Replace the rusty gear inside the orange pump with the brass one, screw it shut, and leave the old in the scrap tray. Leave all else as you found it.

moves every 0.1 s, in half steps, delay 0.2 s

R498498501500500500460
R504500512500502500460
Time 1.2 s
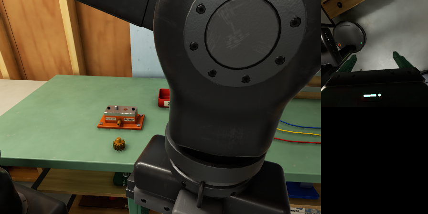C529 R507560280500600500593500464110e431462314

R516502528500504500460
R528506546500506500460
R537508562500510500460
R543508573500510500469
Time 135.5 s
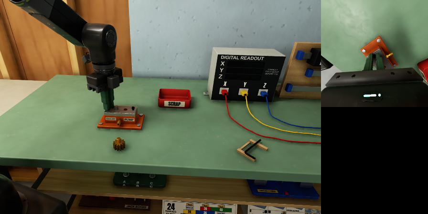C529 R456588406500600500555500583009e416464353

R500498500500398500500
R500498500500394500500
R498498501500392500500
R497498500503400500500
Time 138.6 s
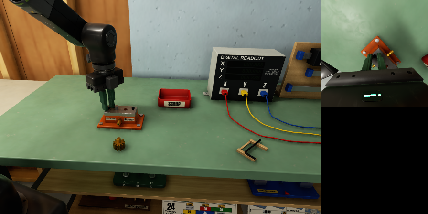C529 R456588406500600500575500566016e416464353

R499500498499618498500
R499500498500618500500
R499500498500618500500
R500498497500618500500
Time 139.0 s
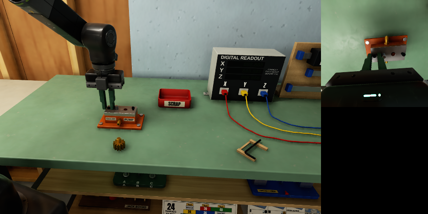C529 R455588406500600500598500482016e416464353

R499498498500592500500
R499498498500544500500
hold
R500500500
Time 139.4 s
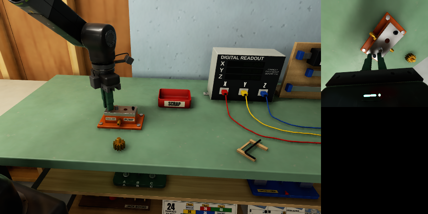C529 R455588406500600500561500420016e416464353

hold
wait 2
R499498498500500500497
hold
hold
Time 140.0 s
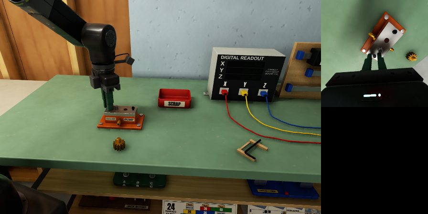C529 R455588406500600500560500420016e416464353

hold
hold
R500500500500500500497
hold
R499500498500500500497
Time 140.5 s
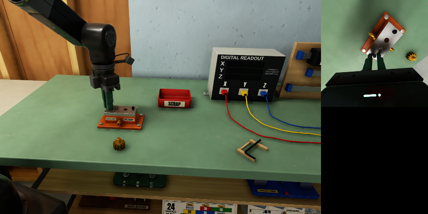C529 R455588406500600500560500420010e416464353

hold
hold
R499498498
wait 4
R499498498501476502500
R499498498501430502500
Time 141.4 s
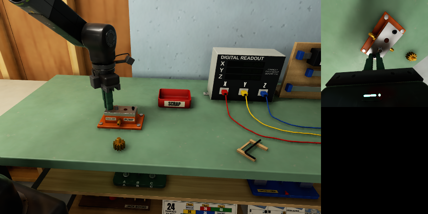C529 R455588406500600500560500420009e416464353

R499498498500400500500
R499498498500392500500
R499498498502390499500
R499498498502390499500
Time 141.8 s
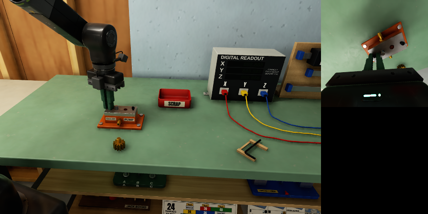C529 R455588406499600500593501463009e416464353

R499498498500390500500
R499498498500388500500
R499498498500388500500
R499498498502390499500
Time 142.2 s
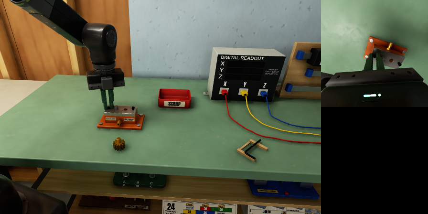C529 R456588406499600500590501544009e416464353

R499498498502390499500
R499498498500390500500
R499498498500390500500
R499498498502390499500
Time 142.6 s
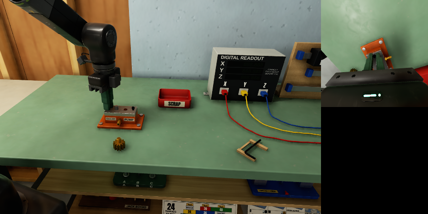C529 R456588406500600500527500596009e416464353

R499498498502390499500
R499498498500416500500
R499498498500460500500
hold
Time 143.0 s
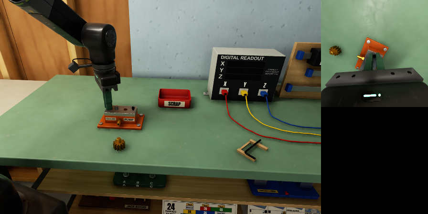C529 R455588407500600500449500586009e416464353

hold
R499496498500500500500
hold
hold
R499498498500500500508
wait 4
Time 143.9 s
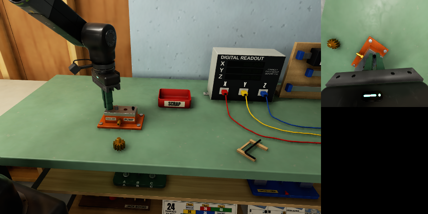C529 R455588407500600500440500580009e416464353

hold
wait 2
R499500498500522500500
R499500498500570500500
R502500499500606500500
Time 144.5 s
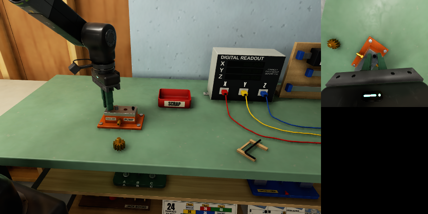C529 R455588407500600500440500580017e416464353

R502500499500616500500
R499500498500618500500
R499498498500618500500
R499498498500618500500
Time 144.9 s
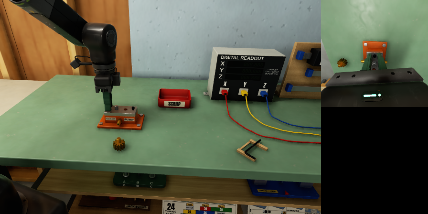C529 R456588406500600500504500600017e416464354

R500500500498618501500
R498500501498618501500
R500500500499618498500
R499498498499618498500
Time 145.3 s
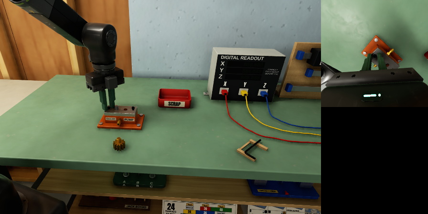C529 R456588406499600500581501559017e416464354

R499498498500618500500
R499500498500618500500
R499500498500618500500
R499500498500596500500
